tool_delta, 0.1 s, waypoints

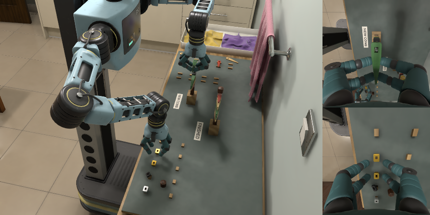R -5 916 808, 0 100 0, 98 0 -22, 27, tips 19 -22 131, 19 22 131, -19 21 131, -19 -21 131. L 145 762 1101, 0 100 0, 97 0 -23, 8, tips 19 12 108, 19 -13 109, -19 -9 108, -19 9 108. Base. Camera 976, 1 66 75, 100 -2 0

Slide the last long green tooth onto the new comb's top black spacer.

R500500500500499501501t500500500i500501500m500500500r500500500 L500500505500500500492t500495497i500508495m500508494r500492494 B501500500
